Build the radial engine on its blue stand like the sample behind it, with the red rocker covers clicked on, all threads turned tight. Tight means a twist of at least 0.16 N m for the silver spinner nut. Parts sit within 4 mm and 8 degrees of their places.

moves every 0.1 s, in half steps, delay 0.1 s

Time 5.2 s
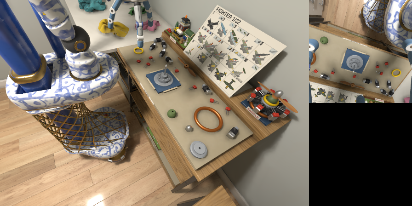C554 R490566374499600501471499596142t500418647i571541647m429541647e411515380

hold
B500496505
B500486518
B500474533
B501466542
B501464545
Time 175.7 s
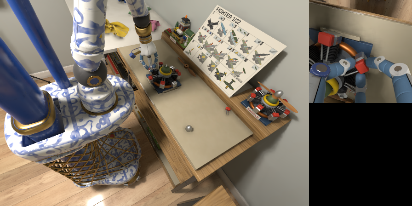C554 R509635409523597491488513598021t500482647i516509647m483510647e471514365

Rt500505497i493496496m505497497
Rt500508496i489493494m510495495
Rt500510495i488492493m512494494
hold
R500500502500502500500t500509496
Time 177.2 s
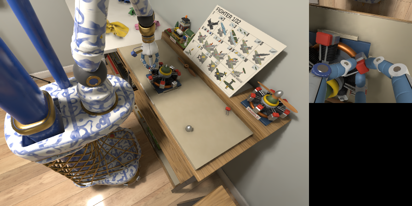C554 R510634409515599492491509599018t500484647i515509647m485509646e473514364

R506498498507500517500
R506498498507500515500
R504498498505500512500
R504498498505500510500t500506497i491494495m508497496
Rt500502499i497498499m503499499
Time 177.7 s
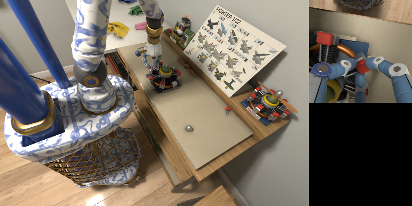C554 R511634409502600498491502600018t500484647i515509647m485509646e476515362

Rt500499500i501500500m499500500
Rt500499500i501501500m499501500
Rt500498500i501501500m499501500
Rt500498500i502501500m498501500
Rt500498500m498501500
Rt500498500
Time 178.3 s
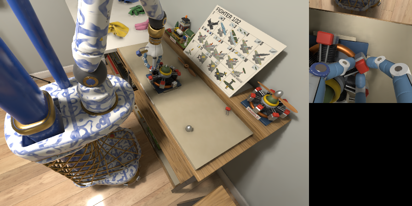C554 R511634409499600500490500600024t500481647i517510647m482510646e477515362

Ri501501499m500501500
Rt500499500
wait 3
R500498500
R500492500
R500484500
R500480500
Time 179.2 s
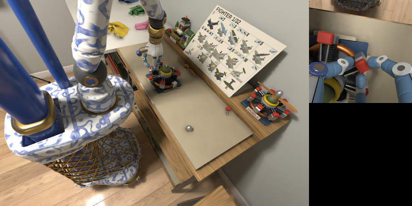C554 R511633409500600500491500600027t500479647i519511646m482511646e476515361

R500480500
R500480500
R500482500
R500488500
hold
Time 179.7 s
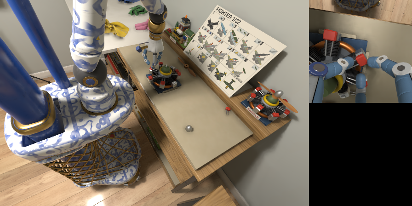C554 R511628409500600500490500600027t500479647i519511646m482511646e472514360

hold
hold
R498502500t500506500i496497500m503497500
hold
R496504500t500506500i496497500m504497500
R496504500t500506500i496498500m504498500
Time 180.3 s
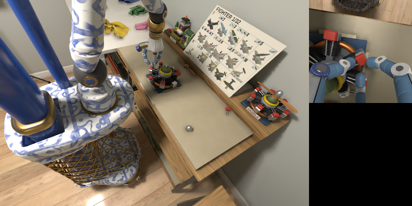C554 R511628409500600500490500600021t500483647i516509647m483509646e471514360

R496504502t500506500i496498500m504498500
R496502502t500506500i496498500m504498500
R496502500t500506500i496497500m504498500
R496504500t500506500i495497500m504498500
R496504500i495497500m504498500
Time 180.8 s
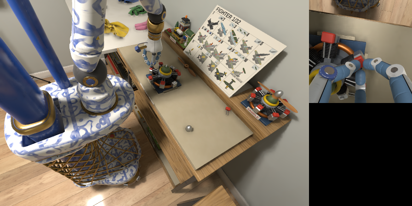C554 R510629409499600500491500600007t500492647i511506647m489506647e471514360

R496504500i495497500m504497500
R498506500i495497499m505497500
R502508500i495497499m505497500
R508510497t500505497i494496496m505497497
R510512495t500504497i494497497m504498497
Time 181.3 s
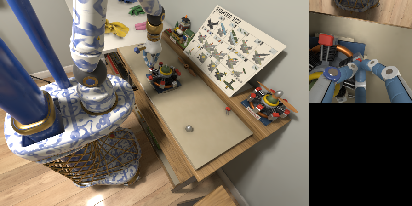C554 R509630409499600500490500600000t500494648i508504648m492505648e472514361

R510518495t500507496i491495494m506495495
R512522495t500512494i483490489m513490491
R514526495t500512495i484490490m512490492
R518530495t500507498i489493494m506493497
R518530495i489492494
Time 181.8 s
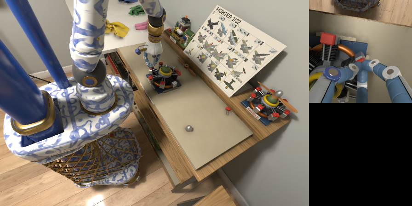C554 R510631408500600500490500600000t500498646i508506648m495507646e474514361

R516530495
hold
hold
hold
hold
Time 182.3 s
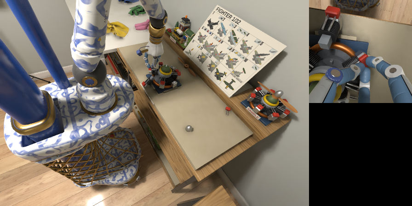C554 R511632409499600501490499600004t500500646i516510651m498511645e476515361

hold
hold
hold
hold
hold
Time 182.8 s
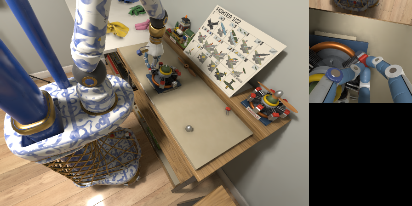C554 R511632409498600501490499600004t500500646i516510651m498511645e476515361

R502510496
R496500500
R488490501
R486484503t500502498i488493493m503491497
R490482503i490495495
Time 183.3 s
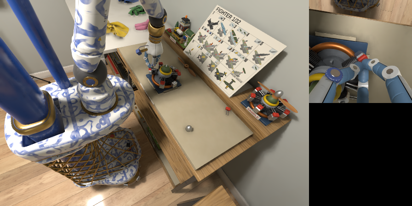C554 R510631409499600500491500600000t500498647i509505649m495508647e474514361

R498488502m505493496
R502490500t500498499i495498496m500496498
R502490498t500487500i505504498m490502500
R500492498t500481500i512508498m484505500
R500492500t500483501i513509500m485506501
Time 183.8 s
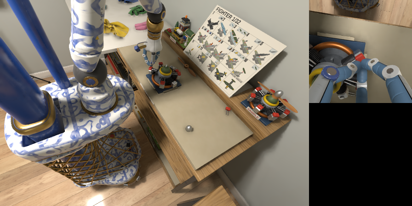C554 R509628409499600500490500600002t500492646i509504647m493506646e470513360

Rt500490500
hold
hold
hold
R504502502
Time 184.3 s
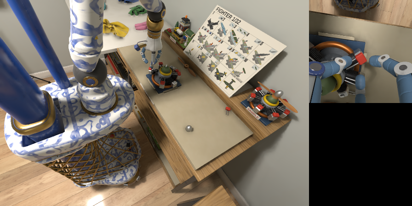C554 R509627409499600500490500600034t500475647i522513647m478512647e469513360

R506504502
R504504502
hold
hold
hold
R498506500497500492500
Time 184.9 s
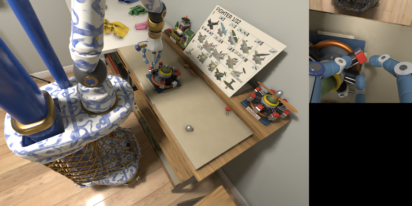C554 R510627410500600500490500600034t500475647i522513647m478512647e471513360

R494510502493500485500
R494512502491500481500
R494514502491500481500
R494512502493500481500
R496512502493500483500
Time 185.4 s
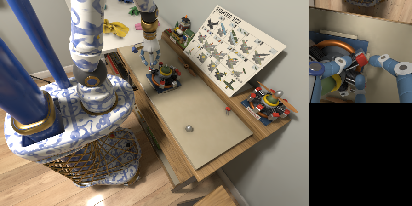C554 R509630410512599494491507599035t500475647i522513647m478512647e470513362

R498514500495500490500
R502514498t500503500i497498500m503498500
R504514498t500505500i495497500m505497500
R502514498t500505500i495497500m505497500
Rt500505500i495497500m506497500
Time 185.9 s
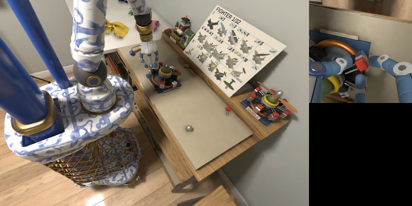C554 R509634409520597490492512599029t500478647i520512647m480511647e472514365

Rt500505500i495497500m506497500
Rt500503500i495497499m502500499
Rt500499500m501500499
Rt500504498i495497497m507496497
Rt500508496i491495495m511493495
hold
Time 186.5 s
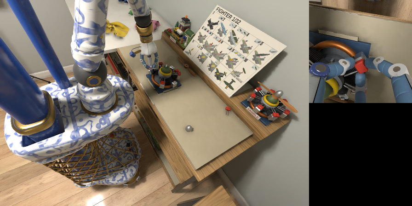C554 R509635409520597490492512599020t500481647i515508647m484509647e472514365

hold
R502498500
hold
hold
hold
R500498500
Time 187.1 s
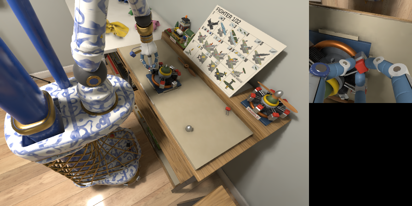C554 R510635409520597490492512599019t500482646i515508647m485508647e472514365

R502498500502500502500
R504498498504500506500
R504498498503500510500
R504498498505500510500
R504498496505500512500
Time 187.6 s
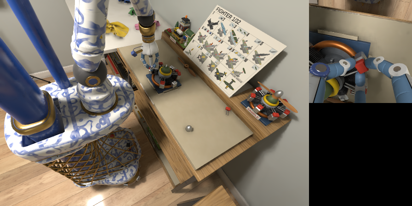C554 R510634409515599493491509599019t500482646i515509647m485508647e473514364

R504498496505500512500t500508497i490494495m511494495
R506500498505500514500t500507498i491495496m509495496
R504498498507500515500
R504498498507500511500
R504498498505500508500t500505498i494496497m507497497
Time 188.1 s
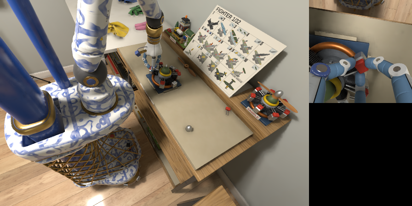C554 R511634409502600498491502600019t500482647i515508647m485508647e476515362

Rt500502499i498499499m503499499
R500500500t500499500i501500500m499500500
Rt500499500i501501500m499500500
Rt500498500i502501500m498501500
Rt500498500i502501500
Rt500497500i502501500m498502500
Rt500499500i502501500
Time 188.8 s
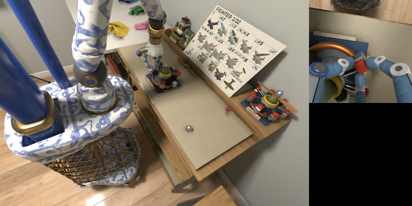C554 R511634409500600500491500600025t500479647i517510647m482510648e477515361

Rm499501499
hold
Rt500500499
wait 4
R500498500
R500492500
R500484500
R498480500
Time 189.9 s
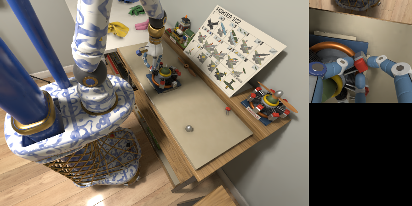C554 R511633409500600500491500600028t500478646i519511647m481510647e476515361

R500480500
R500480500
R500482500
R500488500
hold
